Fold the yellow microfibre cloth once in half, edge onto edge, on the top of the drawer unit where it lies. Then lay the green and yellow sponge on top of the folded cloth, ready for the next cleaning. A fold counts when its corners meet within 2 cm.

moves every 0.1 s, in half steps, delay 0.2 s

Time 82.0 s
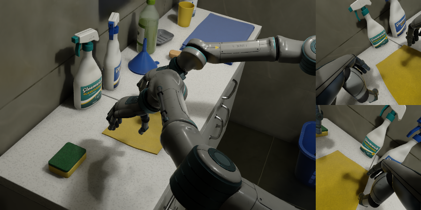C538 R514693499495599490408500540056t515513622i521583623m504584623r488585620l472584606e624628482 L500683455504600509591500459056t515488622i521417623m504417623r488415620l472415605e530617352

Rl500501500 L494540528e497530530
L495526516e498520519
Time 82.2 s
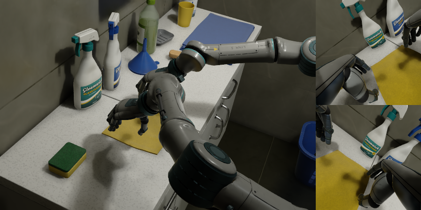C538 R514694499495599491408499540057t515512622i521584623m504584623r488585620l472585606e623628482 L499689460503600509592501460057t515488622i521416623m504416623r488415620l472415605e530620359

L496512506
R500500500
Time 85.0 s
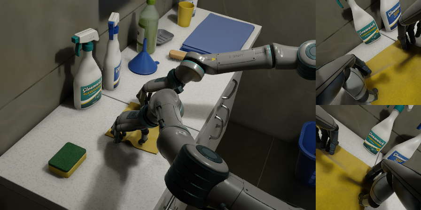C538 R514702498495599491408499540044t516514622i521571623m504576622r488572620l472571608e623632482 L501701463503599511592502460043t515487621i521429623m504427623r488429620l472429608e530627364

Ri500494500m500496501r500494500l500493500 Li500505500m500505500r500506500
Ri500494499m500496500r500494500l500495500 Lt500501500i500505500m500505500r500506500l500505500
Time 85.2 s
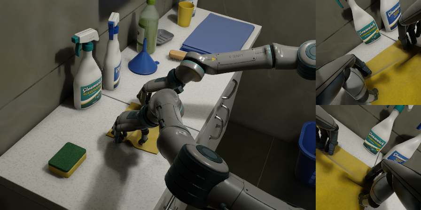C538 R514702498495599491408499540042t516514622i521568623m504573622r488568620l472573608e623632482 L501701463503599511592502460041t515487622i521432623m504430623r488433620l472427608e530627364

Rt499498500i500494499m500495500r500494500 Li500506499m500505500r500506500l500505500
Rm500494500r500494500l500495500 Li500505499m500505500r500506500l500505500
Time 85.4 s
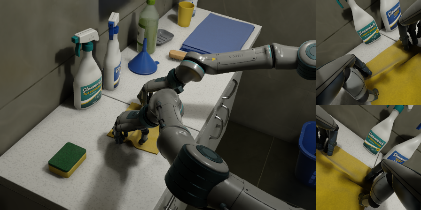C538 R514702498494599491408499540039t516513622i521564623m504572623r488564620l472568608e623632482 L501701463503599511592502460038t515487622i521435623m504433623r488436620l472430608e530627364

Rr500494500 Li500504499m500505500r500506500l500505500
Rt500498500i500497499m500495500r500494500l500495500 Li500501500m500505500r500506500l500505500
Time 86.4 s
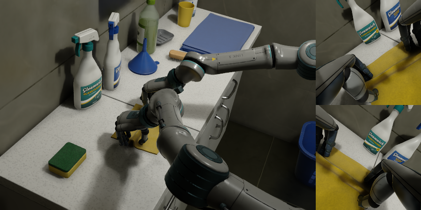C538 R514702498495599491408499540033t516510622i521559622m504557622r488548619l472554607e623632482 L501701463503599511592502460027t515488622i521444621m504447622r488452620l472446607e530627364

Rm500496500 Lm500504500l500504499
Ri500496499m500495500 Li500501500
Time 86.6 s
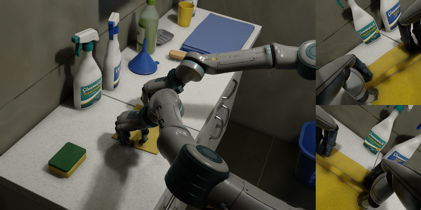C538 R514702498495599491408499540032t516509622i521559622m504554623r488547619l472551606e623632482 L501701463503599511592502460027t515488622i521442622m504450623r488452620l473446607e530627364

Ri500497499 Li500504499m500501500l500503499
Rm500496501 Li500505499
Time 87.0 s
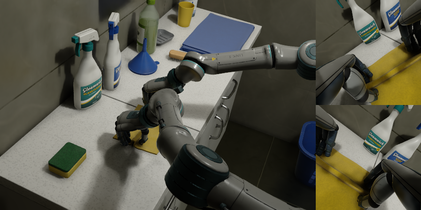C538 R514702498495599491408499540027t516509622i521554621m504548622r488547619l472550606e623632482 L501701463503599511592502460024t515488622i521443622m504453622r488452620l473450606e530627364

Li500504499
Ri500499500
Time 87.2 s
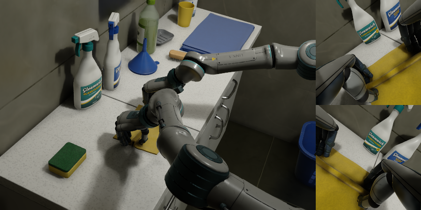C538 R514702498495599491408499540025t515509622i521552620m505546623r488547619l472550606e623632482 L501701463503599511592502460023t515488622i521446621m504453622r488452620l473450606e530627364

Ri500497499
Rt500501500i500499500
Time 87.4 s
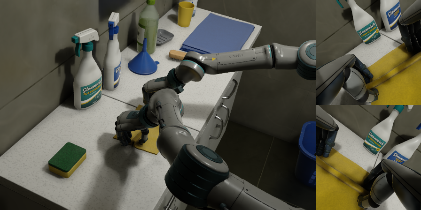C538 R514702498495599491408499540025t516509622i521552620m505546623r488547619l472550606e623632482 L501701463503599511592502460022t515488622i521448620m504453622r488452620l473450606e530627364

Rt501520497i499492497m500496497 Lt501481497i499508497m501504498
Rt502538490i498484493m501491495 Lt503463489i498516492m501509495
R500506500t504547482i498478488m501489492 Lt505454481i498521488m501512493
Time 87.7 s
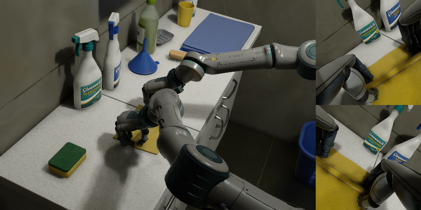C538 R514702498495599491408499540024t516509622i521550620m505546623r488547619l472550606e623632482 L501701463503599511592502460021t515488622i521449620m504453622r488452620l473450606e530627364

Rt504536483i498482489m501492495 L499502503t504464482i498518488
R500500500t504535483 Lt505464482i497518489
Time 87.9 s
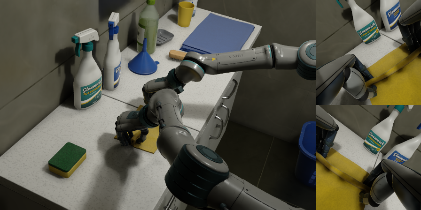C538 R514702498495599491408499540003t516525620i520544617m504542621r488547619l472550606e623632482 L501702463503599510592501460002t516473620i520456617m505457621r488452620l473450606e530627364

Rt504535482 L500500500
Rt504536481 Lt505464481
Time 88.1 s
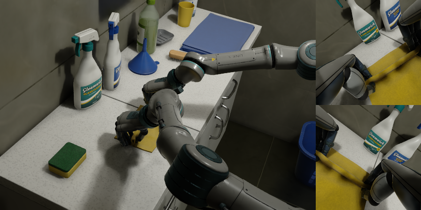C538 R514702498495599491408499540000t516528620i520543617m505542620r488547619l472550606e623632482 L501702463503599510592501460000t516471620i521455617m505457621r488452620l473450606e530627365

Rt504536481m501491494 L498502501t505463480
Rt504537480 Lt505462479
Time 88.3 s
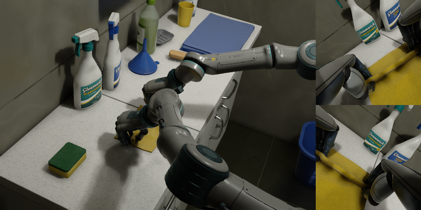C538 R514702498495599491408499540000t516529620i521544617m505543621r488547619l472550606e623632482 L501702463503599510592501460000t516470620i521455618m505456621r488452620l473450606e530627365

Rt504538479
Li497520488
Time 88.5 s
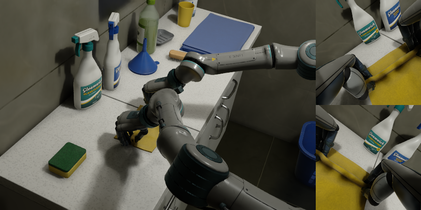C538 R514702498495599491408499540000t517530620i521545618m505543621r488547619l472550606e623632482 L501702463503599510592501460000t516470620i521454618m505456621r488452620l473450606e530627365

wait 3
R491490500501500502500 L490488498
R482476500502500504500 L481474498501500502500
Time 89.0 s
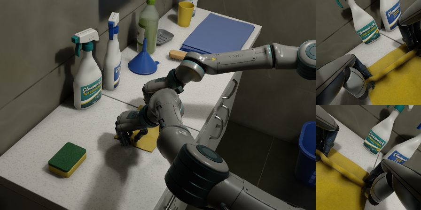C538 R514702498495599491408499540000t517531620i521545618m504544621r488547619l472550606e623632482 L501702463503599510592501460000t516469620i521454618m505455622r488452620l473450606e530627365

R477464498502500504500 L477464498502500504500t505462478
R476460496502502504500 L476462496502500504500
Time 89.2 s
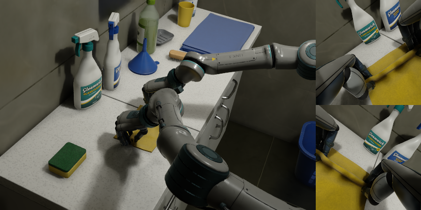C538 R514701498494599491408499540000t517531620i521546618m504544621r488547619l472550606e622632482 L500701463503599510592501460000t516469620i521454618m505455622r488452620l473450606e530627364

R474460497502502504500 L474460497503498505500
R475462499502500504500 L474462497
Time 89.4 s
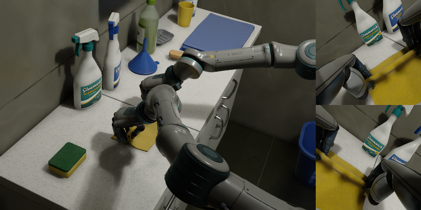C538 R511698498493599492408497540000t517531620i521546618m504544621r488547619l472550606e621631481 L498697463502599511592503460000t516469620i521453618m505455622r488452620l473450606e530626364

R477464498502500504500 L474462497502500504500
R477464498502500504500 L477464498502500504500
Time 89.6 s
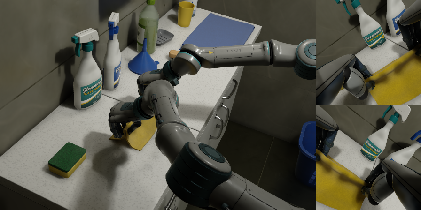C538 R508693497492599492409495540000t517531620i521546618m504544621r488547619l472550606e619630480 L495693463500599512592505461000t516469620i521453618m505455622r488452620l473450606e530624363

R479466497502500504500 L479466499502500504500
R483474497502500504500 L484472499502500504500
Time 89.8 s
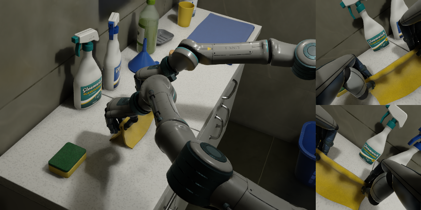C538 R506689497490599493409494540000t517531620i521546618m504544621r488547619l472550606e618629478 L492688463499599512592506461000t516469620i521453618m505455622r488452620l473450606e530623362

R490484498 L490484498
hold
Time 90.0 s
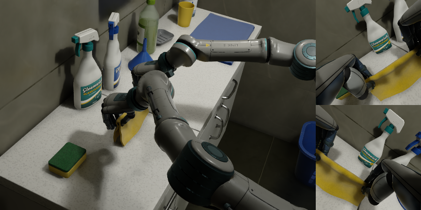C538 R503685497489599494409493540000t517531620i521546618m504544621r488547619l472550606e616629477 L489685463497599513592508461000t516469620i521453618m505455622r488452620l473450606e530622361

hold
hold
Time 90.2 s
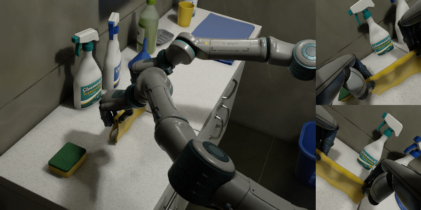C538 R502683497488599494409492540000t517531620i521546618m504544621r488547619l472550606e615629476 L488683462496599513592509461000t516469620i521453618m505455622r488452620l473450606e530622361

hold
hold
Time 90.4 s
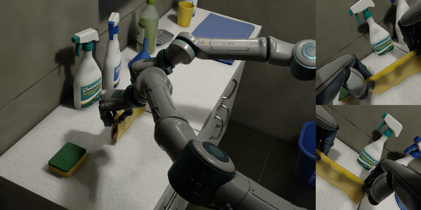C538 R502683497488599494409492540000t517531620i521546618m504544621r488547619l472550606e615629476 L488683462496599513592509461000t516469620i521453618m505455622r488452620l473450606e530622361

hold
hold
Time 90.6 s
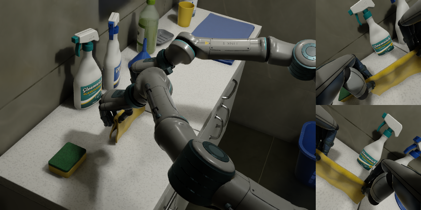C538 R502683497488599494409492540000t517531620i521546618m504544621r488547619l472550606e615629476 L488683462496599513592509461000t516469620i521453618m505455622r488452620l473450606e530622361

hold
hold
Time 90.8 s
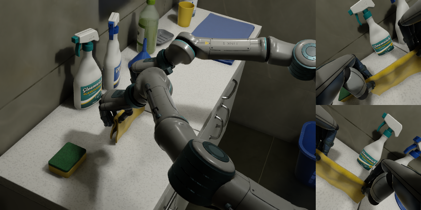C538 R502683497488599494409492540000t517531620i521546618m504544621r488547619l472550606e615629476 L488683462496599513592509461000t516469620i521453618m505455622r488452620l473450606e530622361

hold
hold
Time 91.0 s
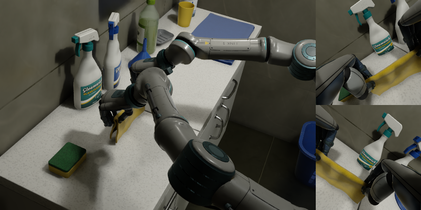C538 R502683497488599494409492540000t517531620i521546618m504544621r488547619l472550606e615629476 L488683462496599513592509461000t516469620i521453618m505455622r488452620l473450606e530622361

hold
hold
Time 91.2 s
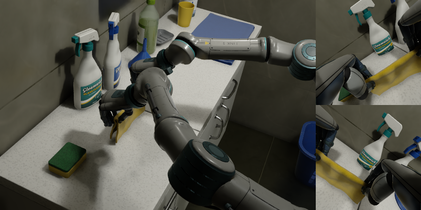C538 R502683497488599494409492540000t517531620i521546618m504544621r488547619l472550606e615629476 L488683462496599513592509461000t516469620i521453618m505455622r488452620l473450606e530622361

hold
R515508495503502505500e522482512 L517510494502498504500
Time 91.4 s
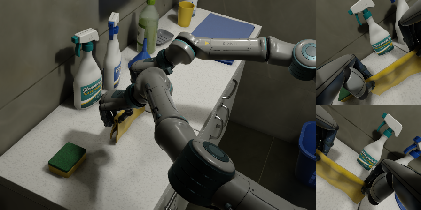C538 R502683497488599494409492540000t517531620i521546618m504544621r488547619l472550606e615629476 L488683462496599513592509461000t516469620i521453618m505455622r488452620l473450606e530622361

R532518488505502509500e542470521 L534518487505498509500
R543520483501500506500e544470520 L543518483
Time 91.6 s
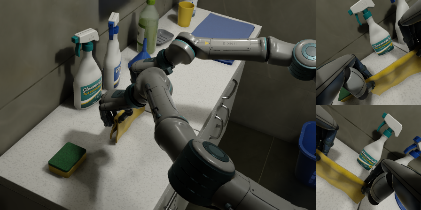C538 R502683497488599494409492540000t517531620i521546618m504544621r488547619l472550606e615629476 L488683462496599513592509461000t516469620i521453618m505455622r488452620l473450606e530622361

R546518479e539474516 L545518482
R544518480 L544520480498500501500
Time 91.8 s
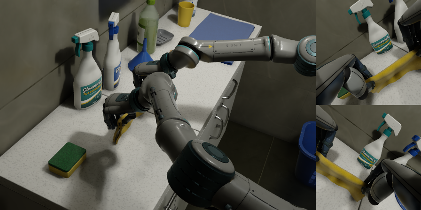C538 R505685496485599496410488541000t517531620i521546618m504544621r488547619l472550606e620625478 L491685461493599515592512462000t516468620i521453618m505455622r488452620l473450606e530621359

R544520480 L542520481
R544520480 L543518483
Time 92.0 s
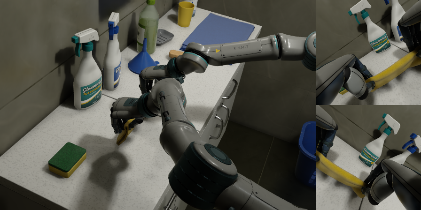C538 R510687494484599496410487541000t517531620i521546618m504544621r488547619l472550606e624622480 L497687459492598516591513462000t516468620i521453618m505455622r488452620l473450606e530620357

R545522482500500500500 L545520482
R542524481 L541524484e495504491
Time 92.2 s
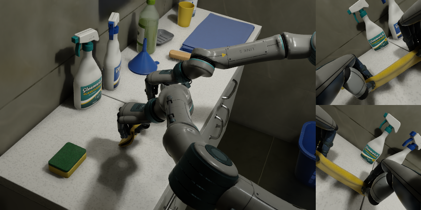C538 R515689491484599496410487541000t517531620i521546618m504544621r488547619l472550606e628620481 L501689457492599515591514462000t516468620i521453618m505455622r488452620l473450606e530618356

R537526484 L537528484e496508496
R529528487 L531530486
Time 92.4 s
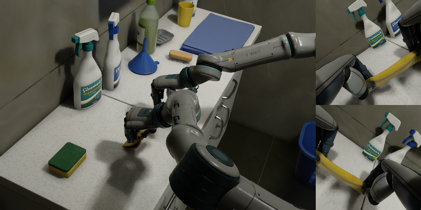C538 R520692489483599496410487541000t517531620i521546618m504544621r488547619l472550606e632618482 L506691455492599515591514462000t516468620i521453618m505455622r488452620l473450606e530618355

R524526490 L522526491
R513516494 L513516495
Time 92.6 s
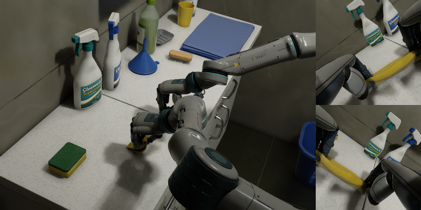C538 R524694488483598496410486541000t517531620i521546618m504544621r488547619l472550606e634617483 L510694453492599515591513462000t516468620i521453618m505455622r488452620l473450606e530619354

R504506498
hold
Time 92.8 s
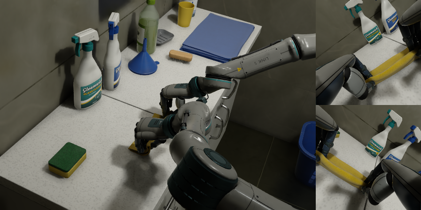C538 R527697486483599496410486541000t517531620i521546618m504544621r488547619l472550606e636617484 L513697452492599515591513462000t516468620i521453618m505455622r488452620l473450606e530619354

hold
hold
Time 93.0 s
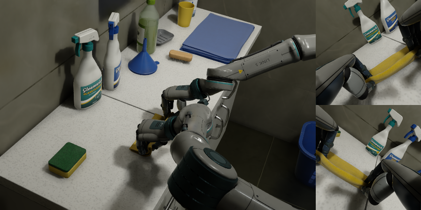C538 R527698486483599496410487541000t517531620i521546618m504544621r488547619l472550606e636617484 L514697451492599515591513462000t516468620i521453618m505455622r488452620l473450606e530619354

R502500499t504533483i498484491m501494496r500503501l500501500 Lt504467483i498515492m500506496r499496501l498496501
Rt501517494i500501500m500509501r500508501l498510502 L502500499t501488497i500491503m499483503r498478504l495483503
R502502499t499496501i500516504m500525503r499522501l499521502 Lt499520503i500465505m499462503r498462503l497463499
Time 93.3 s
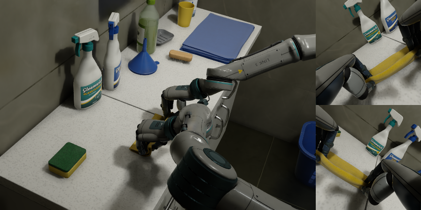C538 R527698486484599496410487541000t517531620i521546618m504544621r488547619l472550606e636617484 L513698451492599515591513462000t516468620i521453618m505455622r488452620l473450606e530619354

Rt498488502i500527504m500528502r499527501l500522501 L502500499t499535502i500453502m499452501r498456498l500463496
Rt499483503i499527503m501524501r500520500l502517500 Lt499540501i499458498m501465498r501471496
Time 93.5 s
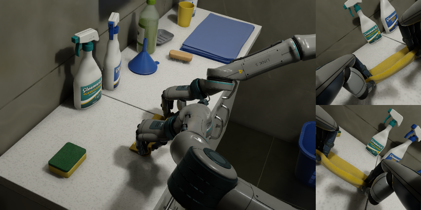C538 R527698486484599496410487541000t517532620i521548619m504546621r488550620l472552606e636617484 L514698451492599515591513462001t516467620i521451619m503452622r486446621l470445607e530619354

Rt499488502i500517501m500511499r501509499l502510499 Lt499523499i500478497m501482498r502486497
Rt500496500i500505500 Lt502507499m501493499r502494498l502493497
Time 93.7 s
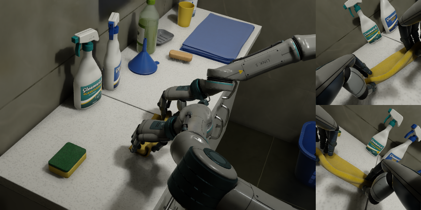C538 R527698486484599496410487541017t516530620i521560622m504564624r487566621l471568608e636617484 L514698451492599515591513462043t516481623i521424624m503422626r485418623l469418607e530619354

Ri500499500 Lt501500500i501500500
Rt500501500i500498500 Lt502499500i500501500m500498499l501496498
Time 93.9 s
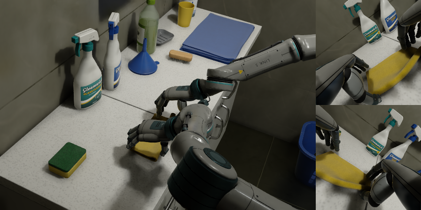C538 R527698486484599496410487541041t515520622i521576623m504575624r487575620l472576608e636617484 L514698451492599515591513462083t515502622i521403621m504406623r486405620l470409604e530619354

Lt499500499
R504498498 L502500499
